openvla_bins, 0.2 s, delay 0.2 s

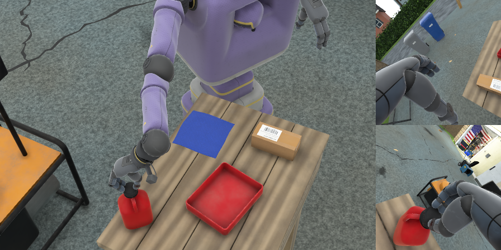R -170 172 1366, 6 66 75, -100 -2 9, 22, tips 15 18 105, 26 56 105, 7 56 105. L 359 -267 1423, 6 65 75, -53 -62 58, 83, tips 17 11 104, 26 -92 107, 7 -92 107. Camera 2112, -6 -65 -75

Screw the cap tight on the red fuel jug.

128 128 128 128 129 128 23 128 128 128 128 128 128 128 128 128 128 128 128 128 128 128 255 128 128 128 128 128 128 128 128 128
